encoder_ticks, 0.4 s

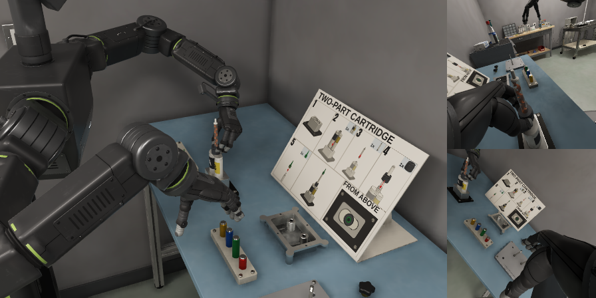R joints 133 104 -112 133 -87 75 -173, 371 -343 284, 0 0 -100, 91 42 0, 81, tips 13 -10 103, 18 89 104, 3 90 105, -11 90 102, -24 88 86. L joints 93 55 -112 98 136 -52 -40, 445 157 140, -41 -17 -89, -38 93 0, 20, tips 13 -23 104, 20 -57 105, 5 -56 104, -8 -36 47, -18 -35 42. Torso joints 750. Camera 328 -943 772, 11 86 -50, 99 -12 0
3563,3231,779,3562,1053,2898,81,81,13,-10,103,18,89,104,3,90,105,-11,90,102,-24,88,86,3107,2674,776,3162,3597,1451,1594,20,13,-23,104,20,-57,105,5,-56,104,-8,-36,47,-18,-35,42,750

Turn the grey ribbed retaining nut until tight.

3563,3231,779,3562,1053,2899,80,81,13,-10,103,18,89,104,3,89,105,-11,90,102,-24,88,86,3073,2583,819,3050,3618,1267,1433,6,14,-39,99,19,-49,103,5,-51,103,-8,-36,47,-18,-35,42,750
